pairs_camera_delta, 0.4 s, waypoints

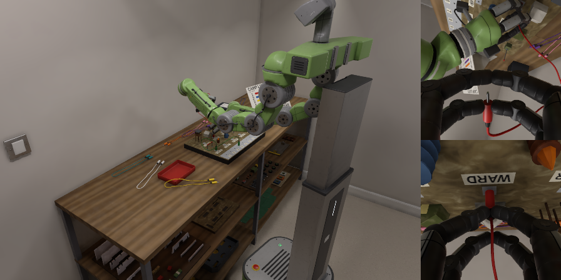R 15 -61 1920, -51 50 70, -61 36 -71, 0, tips 18 -8 146, 18 8 145, -18 7 146, -18 -5 146. L -6 -204 1739, 46 28 84, -88 5 47, 0, tips 18 6 132, 18 -5 132, -18 -14 129, -18 8 129. Base. Camera 921, 0 -89 -47

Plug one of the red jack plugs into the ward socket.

R: position x=+0 y=+8 z=+5 rotation rx=+0.0 ry=+0.1 rz=-0.3 grip=-1 thumb thumb_x=+0 thumb_y=+4 thumb_z=-2 index index_x=+0 index_y=-7 index_z=-2 middle middle_x=+0 middle_y=-9 middle_z=-4 ring ring_x=+0 ring_y=+8 ring_z=-3 | L: position x=-1 y=+0 z=+2 rotation rx=-0.1 ry=+0.0 rz=-0.1 thumb thumb_x=+0 thumb_y=-10 thumb_z=-7 index index_x=+0 index_y=+15 index_z=-11 middle middle_x=+0 middle_y=+10 middle_z=-5 ring ring_x=+0 ring_y=-10 ring_z=-6 | base forward=+0 left=+0 turn_left=+0.0
